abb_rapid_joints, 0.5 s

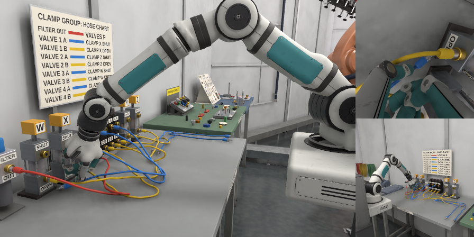R joints -24 47 80 -23 33 76, 746 249 49, 43 -4 -90, 74 -56 38, 23, tips 0 -16 147, -20 6 93, 16 22 147, -9 13 146, 12 4 124. Torso joints 670. Base. Camera 159 806 393, 40 -89 -22, -91 -41 1
MoveAbsJ [-24.1,47.1,79.7,-23.2,32.7,76.0], vmax, fine, tool0;
g_MoveTo 23.0;
Set_thumb [0.0,-15.9,147.1];
Set_index [-20.1,6.3,93.0];
Set_middle [15.6,21.6,147.0];
Set_ring [-9.4,13.0,146.5];
Set_little [12.0,3.8,124.2];
Set_torso [670.4];
Set_base [0.0,0.0,0.0];

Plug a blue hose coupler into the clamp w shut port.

MoveAbsJ [-23.9,49.1,78.3,-23.4,32.1,76.2], vmax, fine, tool0;
Set_thumb [0.0,-15.7,147.0];
Set_index [-20.0,6.2,93.4];
Set_middle [15.6,21.7,147.0];
Set_ring [-9.4,12.8,146.5];
Set_little [12.3,3.8,124.0];
